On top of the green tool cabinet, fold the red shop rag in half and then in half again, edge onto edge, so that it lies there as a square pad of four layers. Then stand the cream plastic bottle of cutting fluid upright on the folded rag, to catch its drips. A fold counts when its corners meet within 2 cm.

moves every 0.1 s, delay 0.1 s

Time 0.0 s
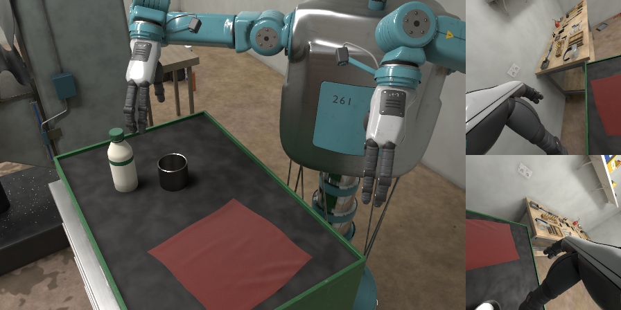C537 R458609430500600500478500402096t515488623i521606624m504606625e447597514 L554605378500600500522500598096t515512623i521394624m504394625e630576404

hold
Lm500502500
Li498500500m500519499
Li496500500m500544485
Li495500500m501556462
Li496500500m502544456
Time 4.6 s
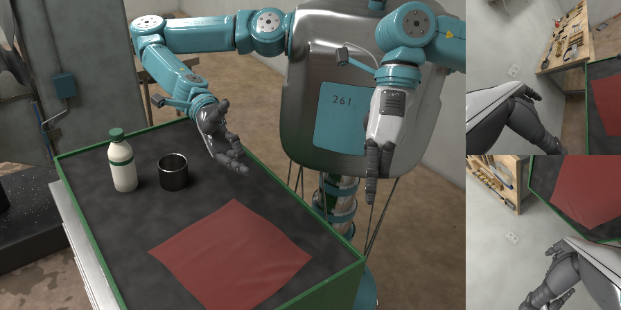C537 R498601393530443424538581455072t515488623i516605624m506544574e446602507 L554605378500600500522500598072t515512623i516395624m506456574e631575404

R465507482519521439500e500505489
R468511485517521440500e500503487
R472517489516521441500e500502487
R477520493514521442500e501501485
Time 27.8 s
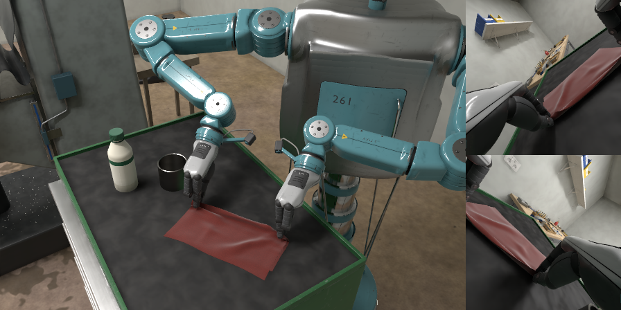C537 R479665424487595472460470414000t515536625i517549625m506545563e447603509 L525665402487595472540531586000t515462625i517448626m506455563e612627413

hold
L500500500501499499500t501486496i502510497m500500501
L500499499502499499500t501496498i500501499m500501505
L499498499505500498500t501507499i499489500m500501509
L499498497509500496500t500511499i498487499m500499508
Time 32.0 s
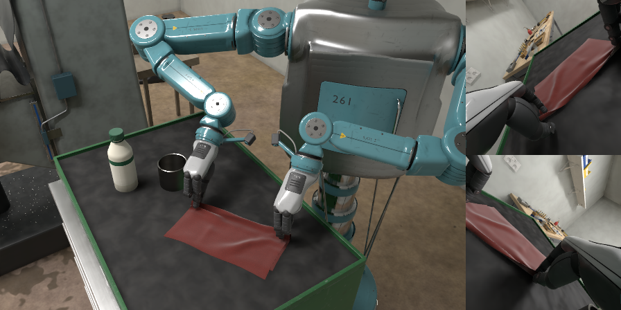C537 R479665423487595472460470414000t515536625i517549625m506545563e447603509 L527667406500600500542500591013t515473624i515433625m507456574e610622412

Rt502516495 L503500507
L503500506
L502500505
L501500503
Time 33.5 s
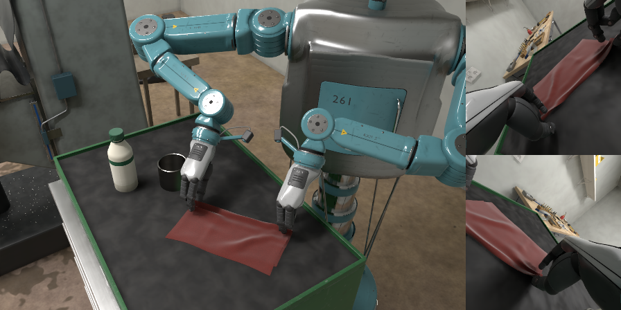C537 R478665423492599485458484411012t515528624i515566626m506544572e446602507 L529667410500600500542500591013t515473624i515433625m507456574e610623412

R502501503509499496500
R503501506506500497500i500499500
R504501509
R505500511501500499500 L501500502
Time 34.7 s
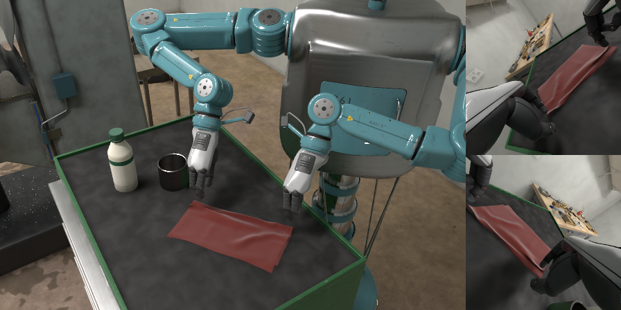C537 R484659429500600500470500405016t515526624i515569625m506544574e446599511 L533658413500600500542500591013t515473624i515433625m507456574e612616408

R512487481500480500500 L539474486e537484486
R514493477500481500500 L544478483e543489489
R514497476500481500500 L544478482e544489492
R514499476500481500500 L544478483e547489494
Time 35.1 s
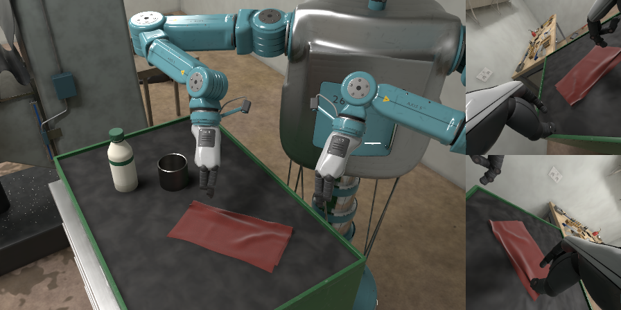C537 R489652422499600500498500400016t515526624i515569625m506544574e446599506 L548645408499600500542500591013t515473624i515433625m507456574e627607403

R514500475500481499500 L544479483
R515499475500481499500e503503472 L544479482
R515499475500481500500e504502471 L543479483
R514499475499481500500e505501471 L538481485
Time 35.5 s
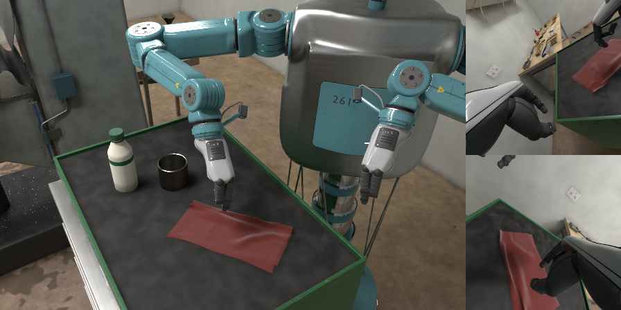C537 R495652411500600500526500404016t515526624i515569625m506544574e447601494 L567636401500600500542500591013t515473624i515433625m507456574e647602401

R514500476500481500500e506502471 L532484487
R514499475500481500500 L525488490
R514499475499481500500 L519491493
R514499476499481500500 L511495496
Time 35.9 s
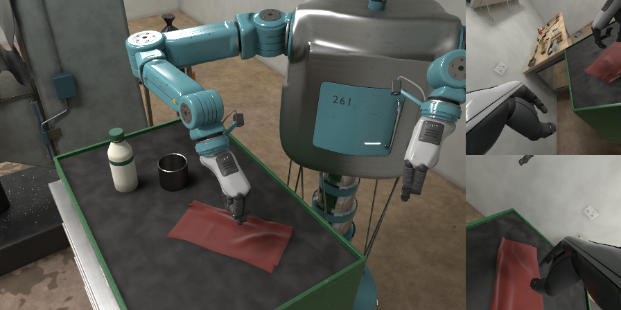C537 R501652401500600501552500415016t515526624i515569625m506544574e449602481 L581629395500600500542500591013t515473624i515433625m507456574e662599404

R514500476500481500500
R514502476500481500500
R513505478500481500500
R511507482499482500500
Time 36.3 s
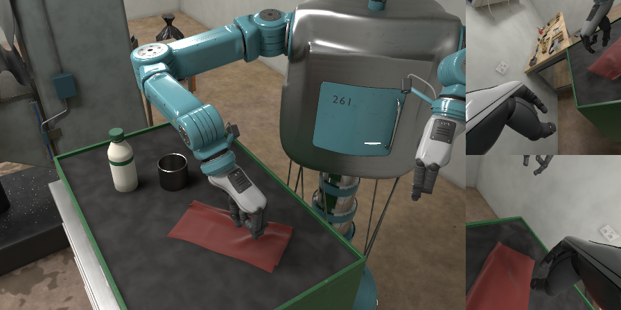C537 R507652390500600500574500433016t515526624i515569625m506544574e455605468 L584627394500600500542500591013t515473624i515433625m507456574e665599405

R510509486499484500500
R508509489500487501500
R506508491500490501500
hold
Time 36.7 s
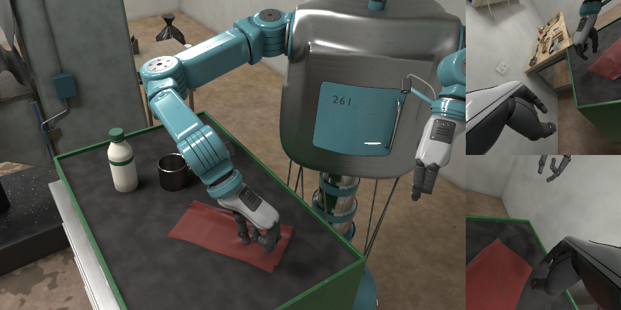C537 R512655384500600500588500453016t515526624i515569625m506544574e462608458 L584628394500600500542500591013t515473624i515433625m507456574e665599405

hold
R500500500
R500500500500500500500
hold
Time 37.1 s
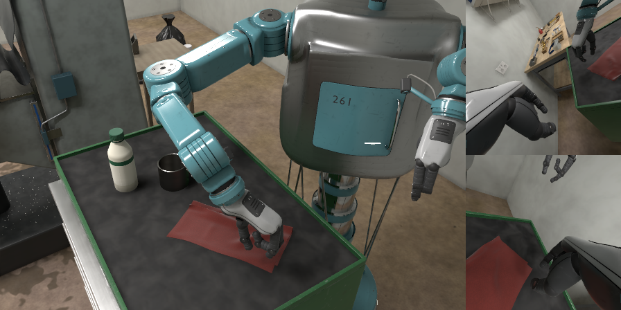C537 R512656382500600500590500456016t515526624i515569625m506544574e464608456 L584627394500600500542500591013t515473624i515433625m507456574e665599405

hold
hold
R501508502500499500500
R502516505
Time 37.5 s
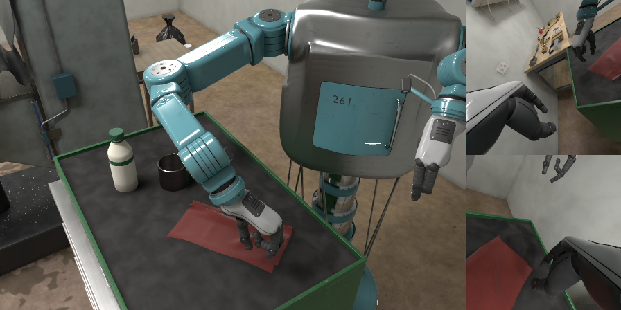C537 R512656382500600500590500457016t515526624i515569625m506544574e464608456 L584628394500600500542500591013t515473624i515433625m507456574e665599405

R503520505500499500500
R502519504
R501515502
R500510500
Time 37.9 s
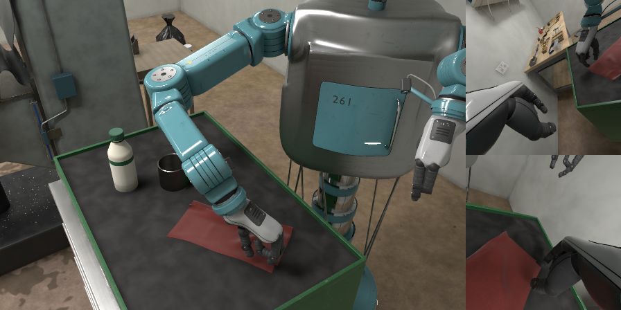C537 R513664384500600500591500458016t515526624i515569625m506544574e464612457 L584628394500600500542500591013t515473624i515433625m507456574e665599405

R500505500
R500502500
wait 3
R500501500
R500502500
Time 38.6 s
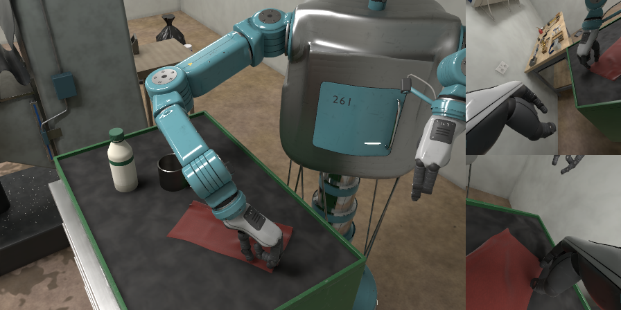C537 R513666384500600500591500458016t515526624i515569625m506544574e464613457 L584628394500600500542500591013t515473624i515433625m507456574e665599405

R500503500
R500503500
R500503500
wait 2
R499503500t499504500i500495500
R498503501
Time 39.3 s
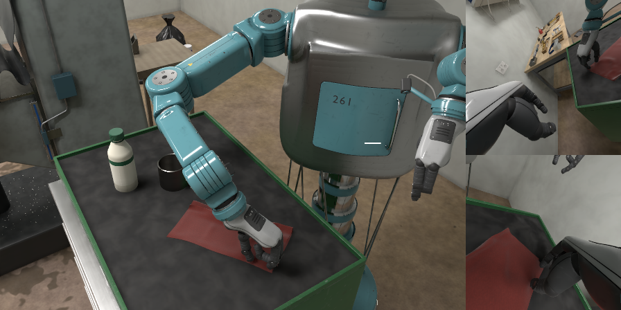C537 R513667384500600500591500458015t515525624i515568625m506544574e464614457 L584628395500600500542500591013t515473624i515433625m507456574e665599405

R497503501t500504500
R497503502t500504500i500495500
R497504502t500504500i500495500
R497503502i501495500
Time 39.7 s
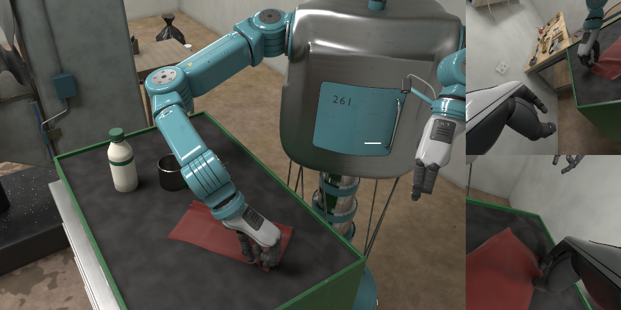C537 R513667385500600500591500458008t515530624i515563625m506544574e464614458 L584628394500600500542500591013t515473624i515433625m507456574e665599405

R496504502t500504500i501495500
R496504502t500504500i500495500
R496503502i500495500
R496504502t500504500i500495500
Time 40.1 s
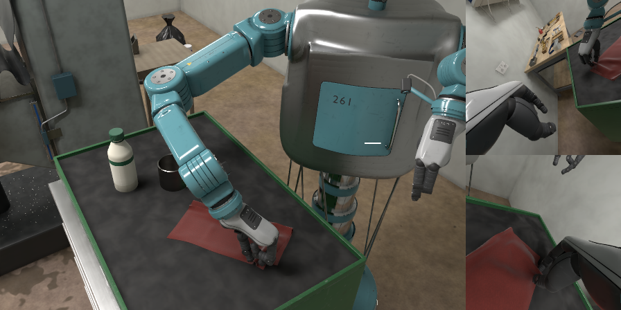C537 R512667385500600500591500458001t515535624i516557626m506544574e463614459 L584628394500600500542500591013t515473624i515433625m507456574e665599405

Rt500504500i501494499
Rt500505500i500497499
R498504501t500506500i500498499
Rt501504499i501494499
R498504501t501507497i502489497m500500498
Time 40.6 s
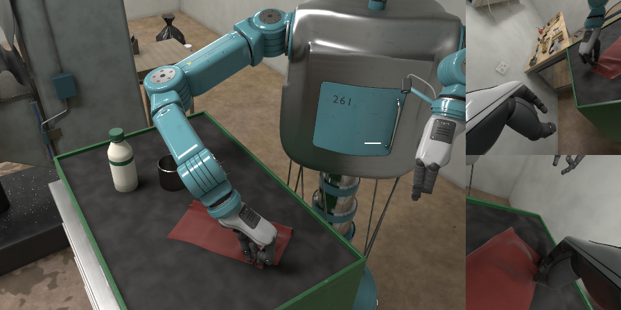C537 R511667385500600500591500458000t515536625i516557626m506544574e463614459 L584627395500600500542500591013t515473624i515433625m507456574e665599405

Rt501512496i502484495m500500497
Rt501512496i502484495m500500497
Rm500500497
R500500500500500500500m500500497
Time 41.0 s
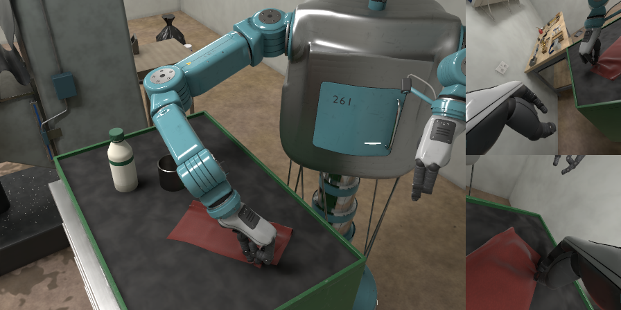C537 R511667385500600500591500458000t515538624i516553626m506544572e463614459 L584628394500600500542500591013t515473624i515433625m507456574e665599405

R500499500m500500497
R499497501501499500500m500500497
R500493503m500500497
R503491504m500500497
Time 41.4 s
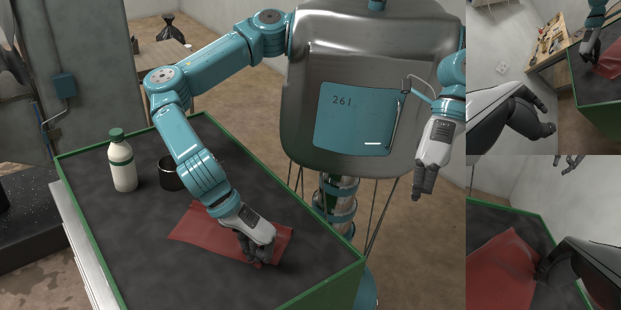C537 R511666386500600500591500458000t515538624i516552626m506544568e463613459 L584628394500600500542500591013t515473624i515433625m507456574e665599405

R505492505m500500497
R506495506m500500497
R506498507
R506500508m500501498
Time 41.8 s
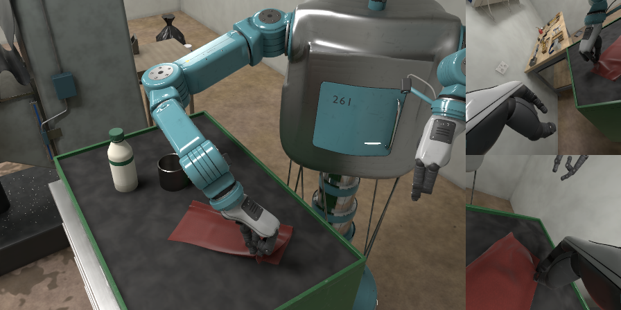C537 R513663388500600500591500459000t515538624i516552626m506544564e462612460 L584627394500600500542500591013t515473624i515433625m507456574e665599405

R505503507
R503505504
R501507502
R499508501
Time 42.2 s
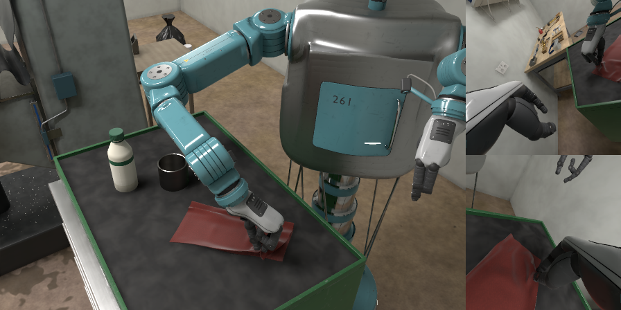C537 R515664390500600501591500459000t515538624i516552626m506545563e461613461 L584627394500600500542500591013t515473624i515433625m507456574e665599405

R497507500
R497504500
R499502500
hold
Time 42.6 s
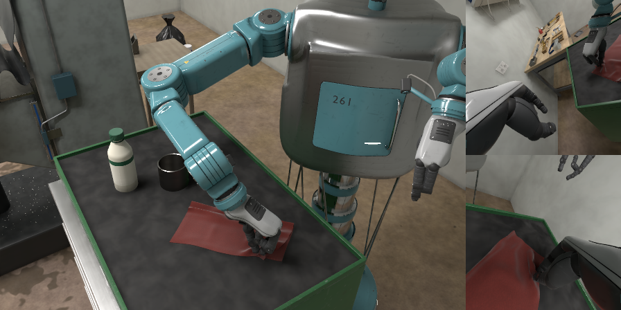C537 R514667391500600501591500459000t515538624i516552626m506545563e461614462 L584628394500600500542500591013t515473624i515433625m507456574e665599405

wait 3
R500498499
R499495498499499500500
R498495495499496500500
R497497493500494500500
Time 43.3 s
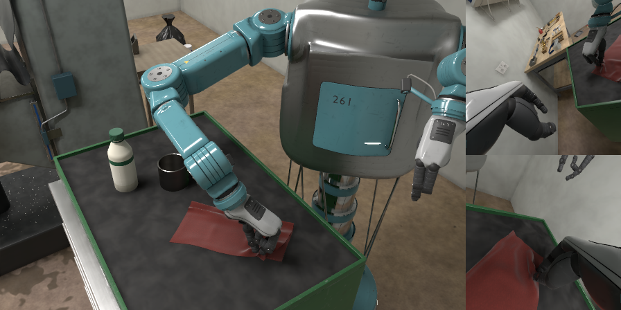C537 R514666390500600500591500459000t515538624i516552626m506545563e461614462 L584628394500600500542500591013t515473624i515433625m507456574e665599405

R497500492500493500500
R497502492500493500500
R499504494500495500500
R499504497500497500500
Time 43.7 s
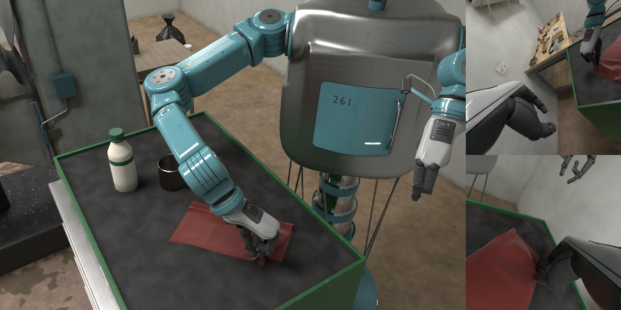C537 R512665387500600500595500468000t515538624i516552626m506545563e464614458 L584628394500600500542500591013t515473624i515433625m507456574e665599405

hold
R500501500
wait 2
Ri502488496
Rt501506498i501495498m500499503
R502500500t500495500i499509501m500498507
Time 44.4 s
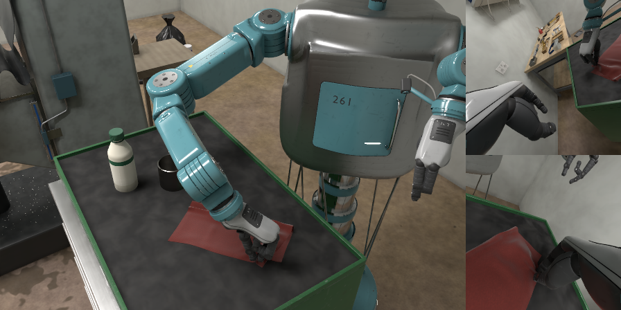C537 R512667386500600500596500471000t515538624i516552626m506545563e465615457 L584628394500600500542500591013t515473624i515433625m507456574e665599405

R503500499t500488500i498518501m500499507
R503500499t500488500i499519500m500499508
R502500499t500490500i499514498m500500506
R503500499t500496500i500508498m500500502
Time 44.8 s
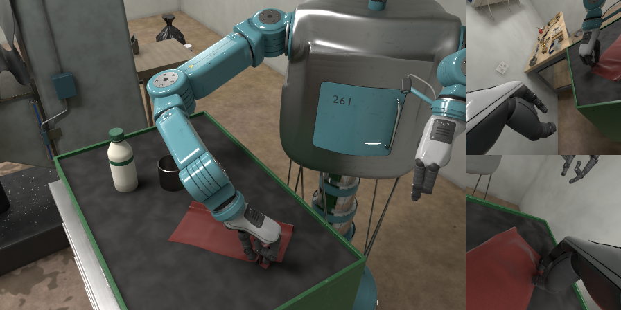C537 R513667386500600500596500471010t515529625i515564627m506544570e465615457 L584628394500600500542500591013t515473624i515433625m507456574e665599405

R503500499i500502500m500500502
R503500499i500499500
R503501499
hold
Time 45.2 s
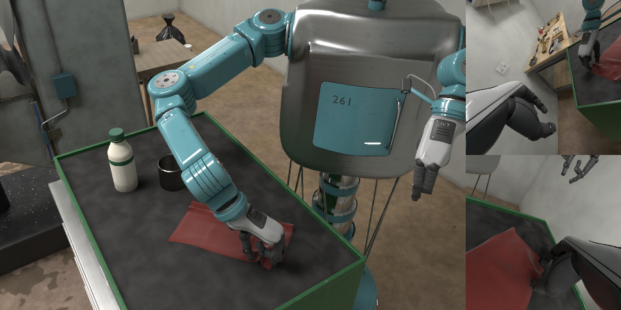C537 R514667386500600500596500471017t515525625i515570625m507543574e466615456 L584628394500600500542500591013t515473624i515433625m507456574e665599405

R501501500
hold
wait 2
R500488500 L491502499499505500500t500503500i500497500
R497477501 L481505498498511500500
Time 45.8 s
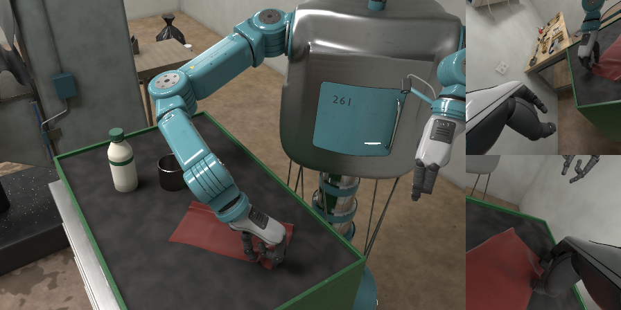C537 R515667386500600500596500471017t515524625i515569625m507543574e466615456 L584628394500600500542500591013t515473624i515433625m507456574e665599405

R481475505500499500500 L474507497498516500500
R465480511500498500500 L471508497499518500500i500499500m500501500
R454488515500498500500 L469508497498518500500
R451494516500498500500 L468508497498519500500
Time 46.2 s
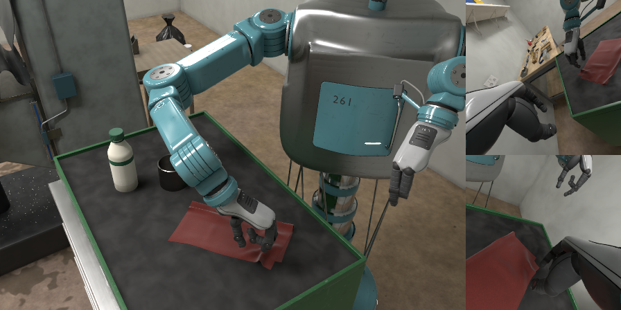C537 R507658388500600500596500472016t515525625i515569625m507543574e462611459 L574630393500600498560501580017t515476624i515431625m507456574e660601404

R449497516500498500500e486493520 L469508497498519500500
R450498516501498500500 L469508497498519500500
R455498515501498500500 L469508497498519500500
R463499512500498500500 L469508496498518500500
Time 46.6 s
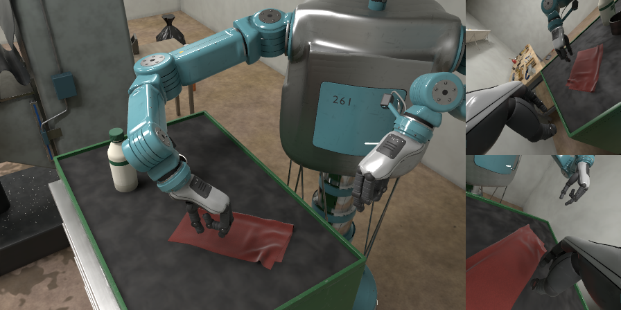C537 R486656395500600500597500475016t515525625i515569625m507543574e456609468 L561634392500600495580503560017t515476624i515431625m507457574e651604402

R474504508500498501500 L469508496498518500500
R483508505 L469508497498519500500
R492506503 L469508497499519501500
L469508497499519501500
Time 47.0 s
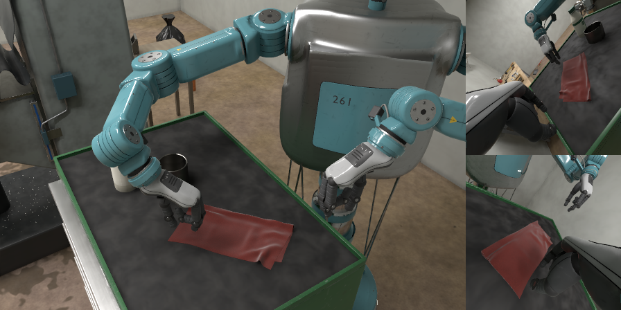C537 R474657399500600500597500477016t515525625i515569625m507543574e454609471 L547637390499600493594503535017t515476624i515431625m507457574e641605401

L470509497498519500500e473500501
L470510497497518500500
L470511496498518500500
L470514497499519500500
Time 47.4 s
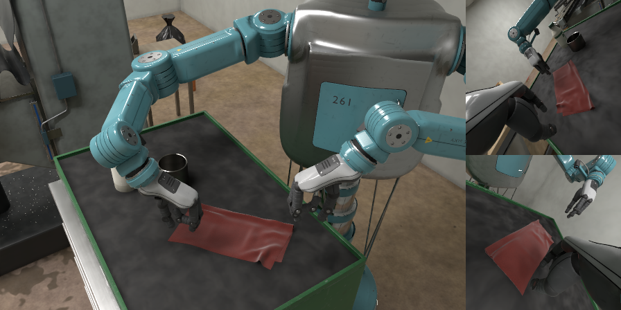C537 R473658399500600500597500477016t515525625i515569625m507543574e454609471 L534641389497600491600504508017t515476624i515431625m507457574e630606402

L471518497498519499500
L472522497498519499500e462502512
L474524497499517499500e462496514
L478522497499515499500e461494516
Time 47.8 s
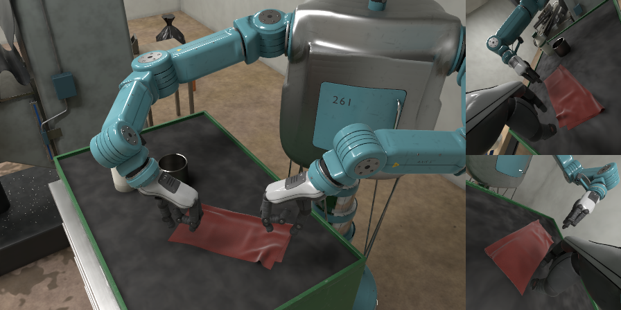C537 R473657399500600500597500477016t515525625i515569625m507543574e454609471 L521649388496600491598502480017t515476624i515431625m507457574e614608406

L482519497498513499500e463495518
L486514497498510499500e467496519
L492508498499505500500e480497512
hold
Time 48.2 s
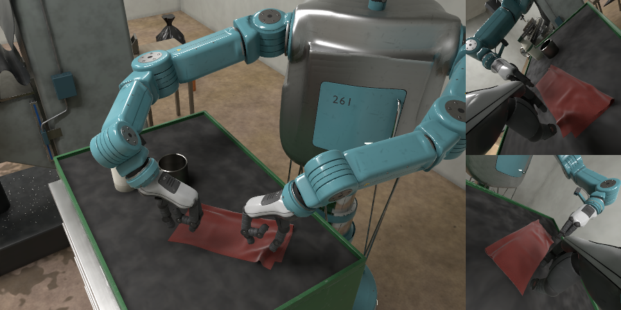C537 R473658399500600500597500477016t515525625i515569625m507543574e454609471 L513657386496599490592500461017t515476624i515431625m507457574e598606414

hold
hold
hold
R500508500 L500508500
